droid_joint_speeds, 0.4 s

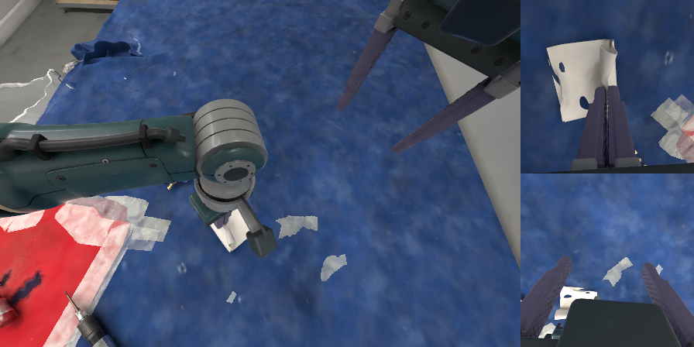R joints 70 -8 -90 58 71 -82 67, 345 53 1052, 0 0 -100, 0 -100 0, 80. L joints -15 8 -27 98 8 -96 116, 104 121 885, -29 0 -96, -96 3 29, 2. Torso joints 780. Camera 137 42 1239, 24 27 -93, 75 -66 0

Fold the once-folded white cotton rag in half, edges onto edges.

[0.00, 0.00, 0.00, 0.00, 0.00, 0.00, 0.00, 0.00, 0.40, -0.15, 0.06, -0.52, 0.13, -0.17, -0.10, 1.00, 0.000]
